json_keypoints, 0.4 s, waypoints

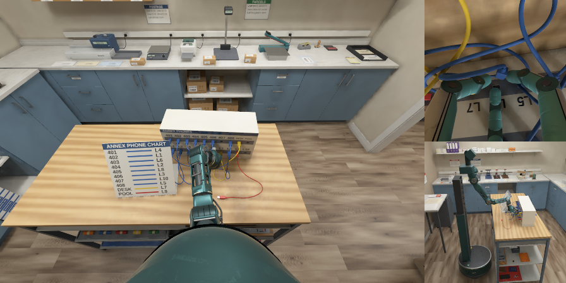R 638 -1 69, 70 -3 -71, 48 75 45, 23, tips 0 -16 153, 24 14 152, -14 8 153. Base. Head 0 50. Camera 106 0 828, 64 0 -77, 0 -100 0
{"arm": {"points": [553.8, 1.6, 155.2, 627.1, -17.7, 59.7, 648.1, 15.0, 79.1], "thumb": [0.0, -16.2, 152.5], "index": [24.1, 13.9, 152.3], "middle": [-14.0, 8.1, 152.8]}, "base": [0.0, 0.0, 0.000], "head": [0.000, 0.872]}

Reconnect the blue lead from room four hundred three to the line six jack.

{"arm": {"points": [552.7, -2.7, 150.2, 623.5, -16.6, 51.9, 645.0, 14.3, 72.5], "index": [23.9, 13.8, 152.3], "middle": [-13.9, 7.9, 152.8]}, "base": [0.1, 0.0, 0.000]}
